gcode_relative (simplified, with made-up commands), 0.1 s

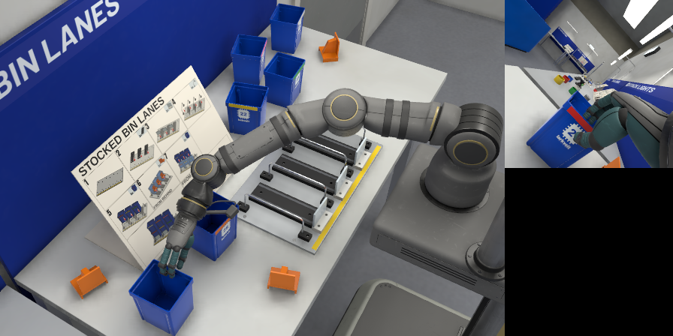R 497 460 114, -3 44 -90, -6 90 44, 24, tips 13 21 104, 17 58 105, 3 58 105. Base. Camera 5 947 1159, 35 -58 -74, -86 -51 -1

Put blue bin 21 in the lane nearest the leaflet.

G91 G1 X0.2 Y-0.6 Z-0.7 A0.0 B0.0 C0.0 S24.7
